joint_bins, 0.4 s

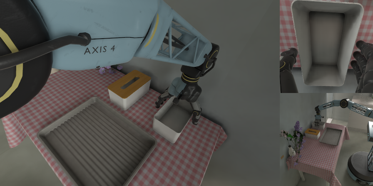R joints 16 73 10 42 -10 64 -99, 969 -197 89, 2 1 -100, 1 100 1, 147, tips 0 -87 176, 30 83 178, 0 83 178, -30 82 178. Torso joints 529. Camera 545 -284 550, 59 42 -69, 62 -78 6

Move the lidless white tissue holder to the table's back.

130 105 129 143 129 137 129 255 128 125 128 128 134 128 128 133 128 128 133 128 128
